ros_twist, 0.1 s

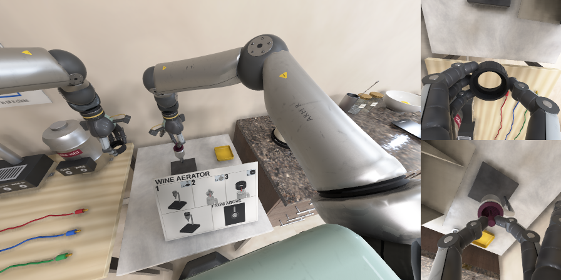R 602 -5 268, 0 0 -100, 87 50 0, 6, tips 0 -12 144, 23 95 136, 0 12 146, -23 95 136. L 602 228 318, 0 0 -100, -100 5 0, 51, tips 0 33 144, 23 -27 145, 0 -36 147, -23 -27 145. Base. Camera 135 -22 734, 68 -20 -71, -29 -96 0

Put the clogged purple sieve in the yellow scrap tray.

right_twist: {linear: {x: -0.001, y: -0.006, z: 0.078}, angular: {x: 0.00, y: 0.00, z: 0.00}}
right_gripper: {position: 0.000}
right_thumb: {thumb_x: 0.000, thumb_y: 0.000, thumb_z: 0.000}
right_index: {index_x: 0.000, index_y: -0.012, index_z: 0.013}
right_middle: {middle_x: 0.000, middle_y: -0.014, middle_z: -0.015}
right_ring: {ring_x: 0.000, ring_y: -0.012, ring_z: 0.013}
left_twist: {linear: {x: 0.000, y: 0.000, z: 0.000}, angular: {x: 0.00, y: 0.00, z: 0.00}}
left_gripper: {position: 0.036}
left_thumb: {thumb_x: 0.000, thumb_y: 0.000, thumb_z: 0.000}
left_index: {index_x: 0.000, index_y: 0.000, index_z: 0.000}
left_middle: {middle_x: 0.000, middle_y: 0.000, middle_z: 0.000}
left_ring: {ring_x: 0.000, ring_y: 0.000, ring_z: 0.000}
cmd_vel: {linear: {x: 0.000, y: 0.000}, angular: {z: 0.00}}
